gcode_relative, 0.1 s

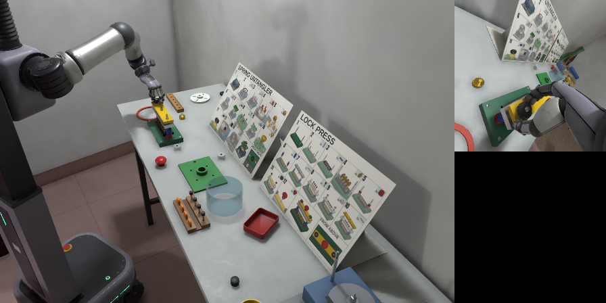R 522 -103 123, -3 -4 -100, -13 -99 4, 41, tips 13 12 104, 20 65 105, 6 66 105, -8 35 50. Base. Camera -506 -1245 887, 66 50 -57, 59 -81 -2

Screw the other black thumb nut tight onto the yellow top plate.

G91 G1 X0.0 Y0.0 Z0.0 A0.0 B0.0 C0.0 S42.8
